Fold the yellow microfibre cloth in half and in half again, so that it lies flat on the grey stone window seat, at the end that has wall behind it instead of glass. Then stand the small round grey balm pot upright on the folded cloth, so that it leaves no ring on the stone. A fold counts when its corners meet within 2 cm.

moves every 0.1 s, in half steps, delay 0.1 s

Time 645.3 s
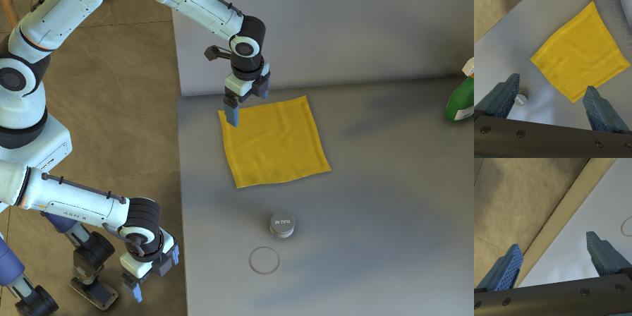C556 R454818396500600500564500577094e385732404 L500812498500600500564500577094e435718508

hold
R507500522498492495500 L505500498499494497500
R515498553499482486496 L516500495498484492496
R525498584496470478500 L525502491498474487500
R529500602496464473500 L531502489497468485500
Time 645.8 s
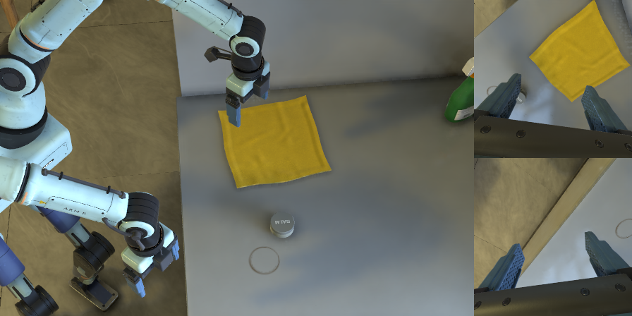C556 R455818400504600500560498580090e384731405 L502812498502600500560499580090e435718508

R533502608495460470500 L533506488496464482500
R533502611495460470495 L535506489496464482495
R537504613496460469500 L537510490496464482500
R539506614495460470500 L539512491496464482500
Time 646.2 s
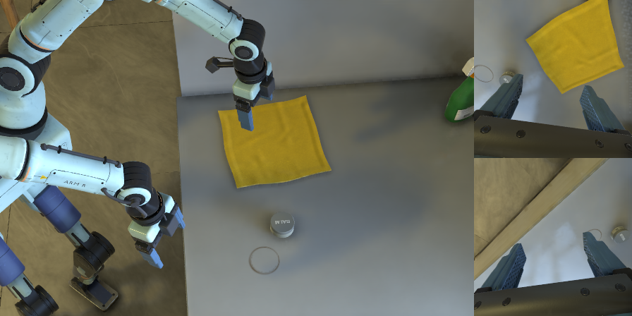C556 R460818417519598499541493591085e383726410 L507813496511599499544496590085e436718507

R540510612496460469500 L541516490496464482500
R541512613495460470494 L543518491496464482494
R542516611496460469500 L545522492496464482500
R544520612496458469497 L547526493494464481497
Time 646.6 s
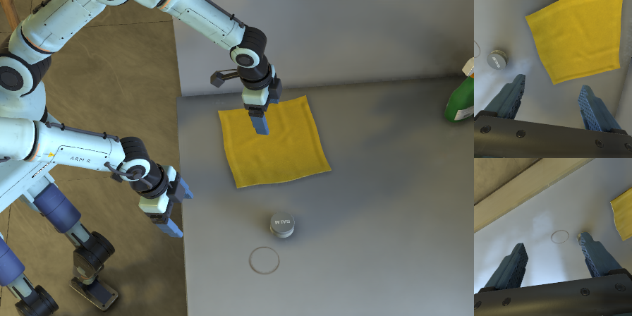C556 R467820435535594503518490598079e384725417 L513816494521598500525495597079e437720505

R547524611496458469500 L548532494494464481500
R550528613495458468496 L553538494496464482496
R555534613494460469500 L556546496496464482500
R559542614495460470495 L561554496496464482495
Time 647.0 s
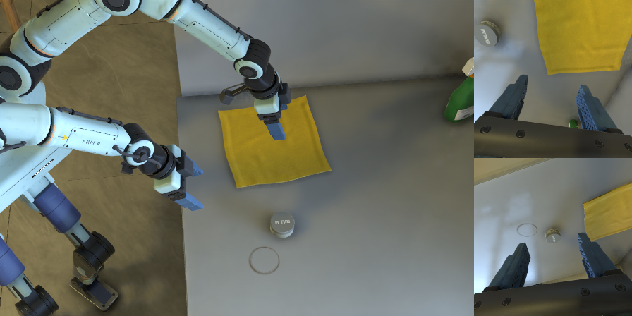C556 R475824452549586510494492599072e388727425 L521821494530595503505496600072e441723502

R564550614497462471500 L564564498496466482500
R566560610496466473494 L571572499497468485494
R568570607497470476500 L576582502499474486500
R569580600497476480496 L580594504498478487496
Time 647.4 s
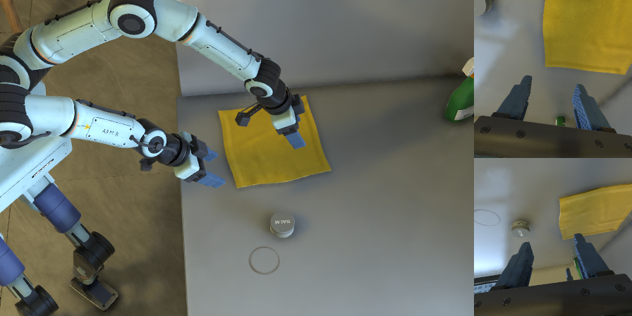C556 R485832470559579519473497596061e395737437 L532831493538592507486498599061e447732496

R566590583499484486500 L579604509
R564598566499490493500 L575610508498492495500
R556598539 L563604509
R548592521 L549594510
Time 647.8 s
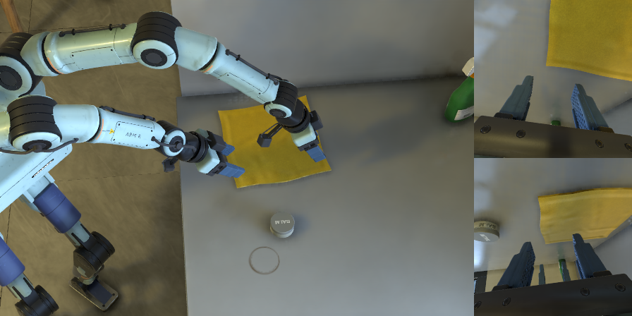C556 R495846484562575524464500593057e402755445 L544847494541591509478500597057e456750493

R534568505 L532568508
R520542497501502498503 L517540507500500500503
hold
R504506497500502500496 L503504499500500500496
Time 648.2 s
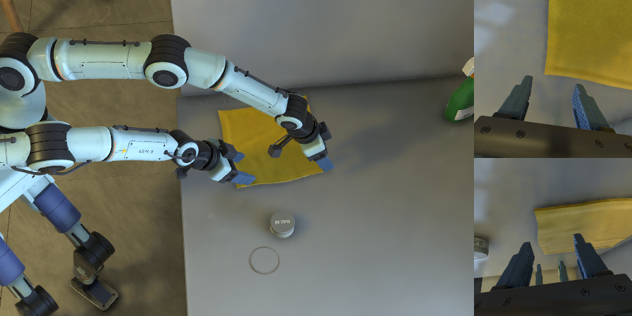C556 R500856485562574525463500593060e405774445 L549857495541591510477500597060e460767494

R501502498 L500502500
R500500500500500500500
hold
hold
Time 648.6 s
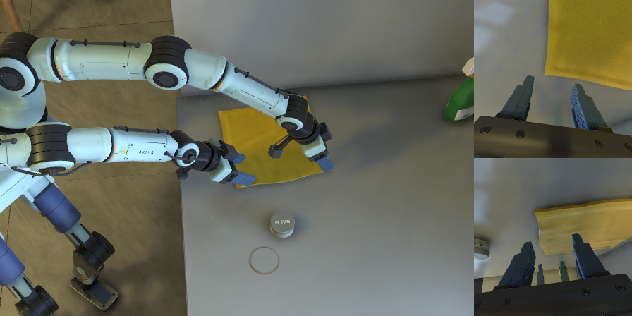C556 R500857485562574524464500593055e405775445 L549858495541591510477500597056e460768494

hold
R500500500500500500488 L500500500500500500488
R500504500 L500502500
R501508498500502500500 L503508499
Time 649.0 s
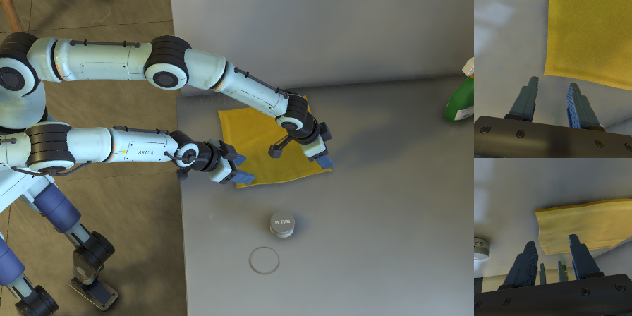C556 R500857485562574524464500593043e405775445 L549858495541591510477500597044e460768494

R501512498500502500489 L503512499501502498489
R501514498 L503514499
R501514498500502500500 L502516501
R501516498 L502516501501502498500
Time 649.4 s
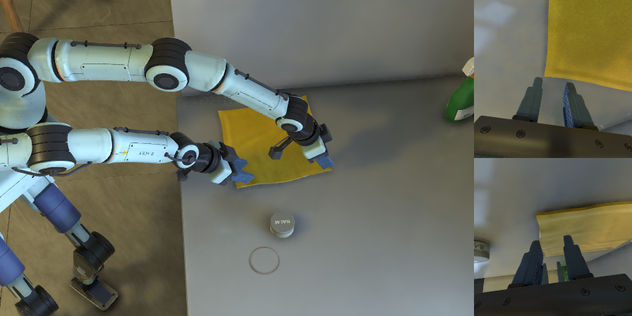C556 R500858485563574524464500593032e404776446 L550859495542590510478500598033e460769494

R501516498500504500500 L504516502
R501518498 L504516500499502497500
R501516498 L504514500
R500516500500502500500 L502514501
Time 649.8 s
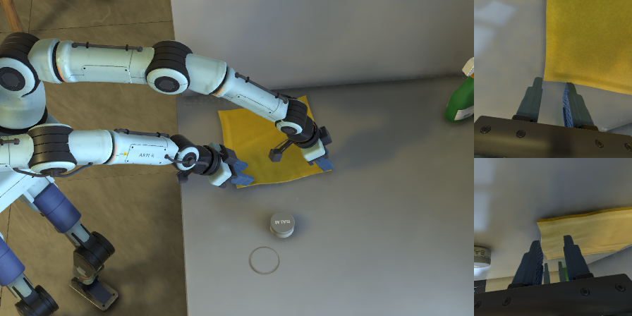C556 R501861485563574523466500594032e404778447 L550862495543590509479500598033e460772494

R500516500 L500516500500502500500
R500516500 L500516500
R500514500 L500516500
R500516500 L500516500
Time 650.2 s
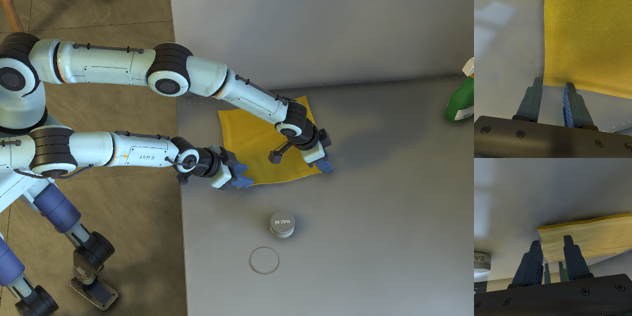C556 R501863485563574522467500594032e404781447 L550864495543590509480500598033e460774494

R500516500 L500516500
R500516500 L500516500
R501516498 L500516500
R500500500 L500500500
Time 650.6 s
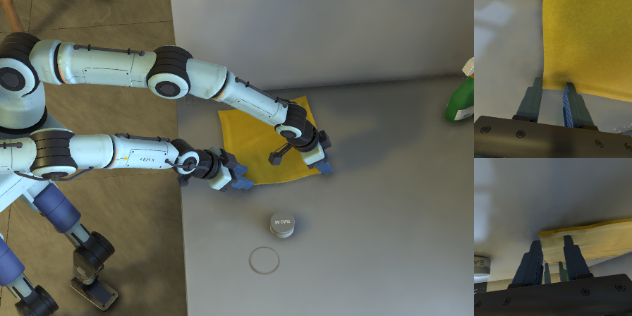C556 R501865485563574523467500594032e404783448 L551866495543590509480500598033e460776494

hold
hold
hold
hold
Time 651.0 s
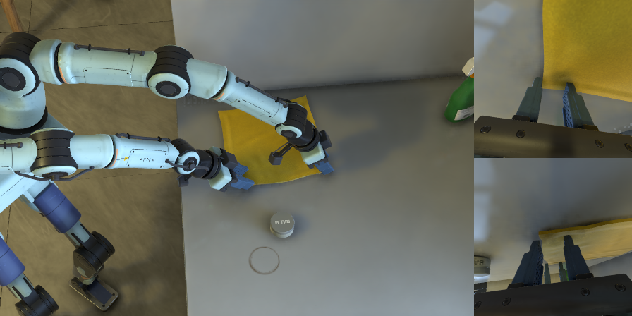C556 R501865485563574523467500594032e404783448 L551865495543590509480500598033e460776494

hold
R500500500500498500490 L500502500500498500490
R498500499500498500490 L498502499500498500490
R499500497500500500490 L498502499500498500490
R501500498500500500490 L500502500500500500490
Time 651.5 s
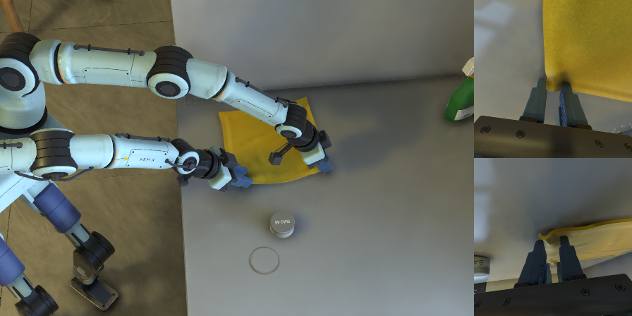C556 R501865485563574523466500594023e404783447 L550865495543590509479500598023e460776494

R500500500500500500490 L500502500500500500490
L500502500500500500494
R500502500 L500502500500500500494
L500502500
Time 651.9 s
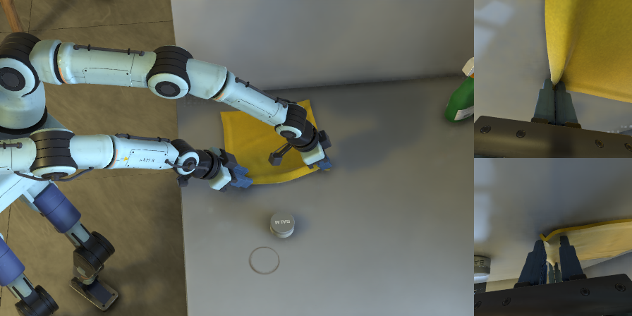C556 R500865484563574523466500594023e404782447 L550865495543590509479500598006e460775494

R500502500500500500494
R500500500500500500494 L500500500
R501492498500500500494 L501492498500500500490
R502480496 L502482496500502500500
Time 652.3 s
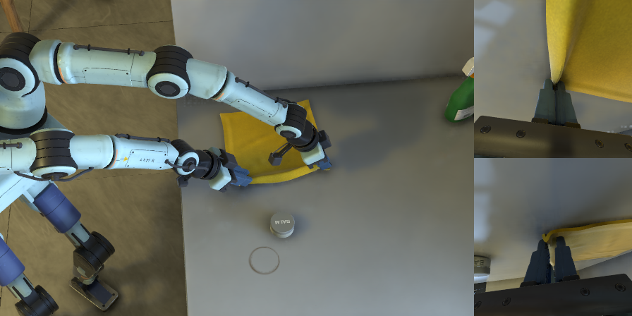C556 R500865485563574523466500594013e404782447 L550865495543590509479500598005e460775494

R501464494 L501466494
R502452492 L502454492
R501460494500502500500 L501458494
hold
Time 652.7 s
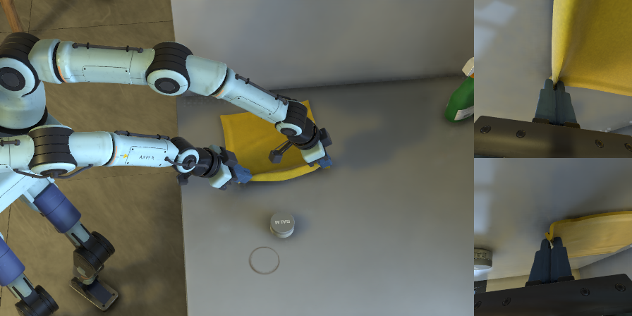C556 R501861484563574523466500594005e404778446 L551861495543590509480500598004e460771494

R500492500
hold
hold
hold
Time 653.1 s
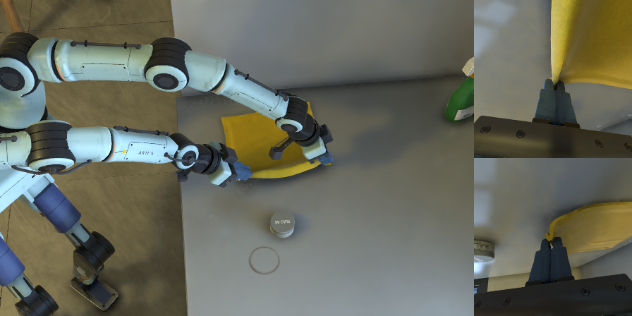C556 R501858483563574522467500594005e404775446 L550858494543590509480500598004e460769493

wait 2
R498486483 L499486481
R495470463 L498470462
R494452447 L495452445
R492444439499498502500 L493442442
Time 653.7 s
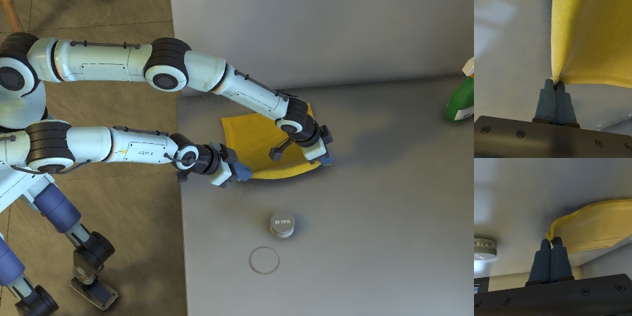C556 R501856481563574522467500594005e405772445 L550857492543590509480500598004e460767492

R493438442 L493438442
R493436446499496502500 L494436447
R492440468498494499500 L495442468501500503500
R493448496500492500500 L494450494
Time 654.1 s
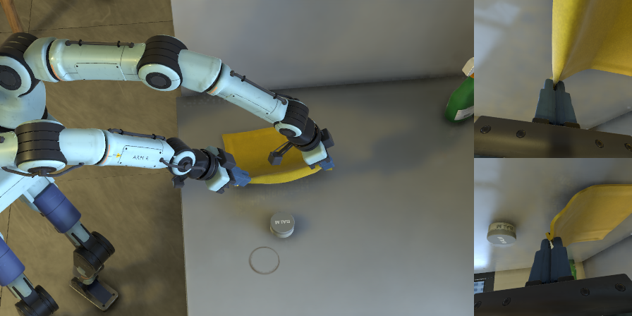C556 R500847472563574523466500594005e404762437 L549847483543590509480500598004e458760487

R492466528500492500500 L491466529500500504500
R492484548500492500500 L490484556
R492504557499492502500 L488502573498500504500
R492516557500490500500 L490516578498500504500
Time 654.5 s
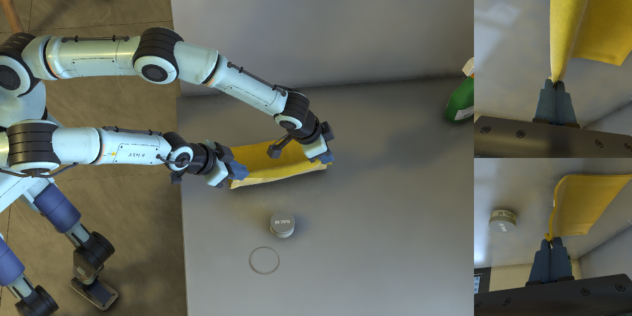C556 R498840473562574525462500593005e403757434 L548841485542590509480499598004e457755488

R494526554500490500500 L489526580
R493534551500490500500 L490536574498500504500
R494544549500490500500 L492544566500500504500
R496550546500490500500 L495552556500500504500
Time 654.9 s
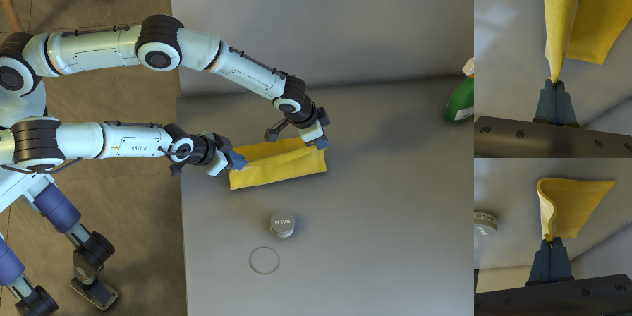C556 R497843482560575528457500590005e404761438 L546844497540591508480500598004e457754496

R497554539500492500500 L497554544500500504500
R499552531500492500500 L498552533
R498538521 L499538520
hold
